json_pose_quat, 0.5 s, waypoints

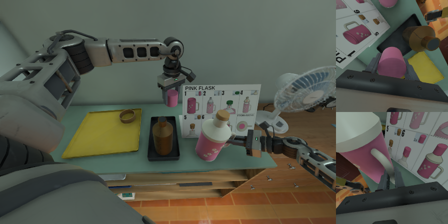R 520 -76 100, 7 88 -47, 100 -8 0, 14. L 491 223 255, 0 0 -100, -92 40 0, 57. Base. Head 28 43. Camera 113 39 564, 65 34 -68, 47 -88 0
{"right": {"position": [0.520, -0.076, 0.100], "rotation": [0.349, -0.631, -0.581, -0.376], "gripper": 0.014}, "left": {"position": [0.491, 0.223, 0.255], "rotation": [0.000, 0.549, -0.836, -0.001], "gripper": 0.057}, "base": [0.000, 0.000, 0.000], "head": [0.490, 0.749]}

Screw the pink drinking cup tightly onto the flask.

{"right": {"position": [0.520, -0.077, 0.098], "rotation": [0.347, -0.632, -0.582, -0.375], "gripper": 0.000}, "left": {"position": [0.475, 0.038, 0.333], "rotation": [-0.002, 0.683, -0.730, 0.000], "gripper": 0.047}, "head": [0.488, 0.749]}
